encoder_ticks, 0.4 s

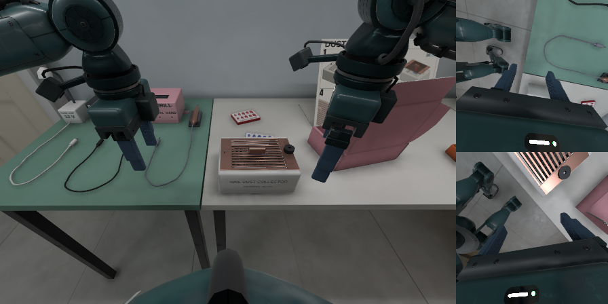R joints 109 48 -80 119 -67 104 14, 351 -171 186, 0 0 -100, 87 -49 0, 110. L joints 106 45 -84 116 108 -101 -17, 378 161 161, 0 0 -100, 100 1 0, 60. Torso joints 244. Base. Head 0 42. Camera 113 0 399, 74 0 -67, 0 -100 0
3287,2592,1134,3403,1287,3232,2211,110,3255,2564,1098,3363,3278,899,1855,60,244,0,0,2048,2048,2527

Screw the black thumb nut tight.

done
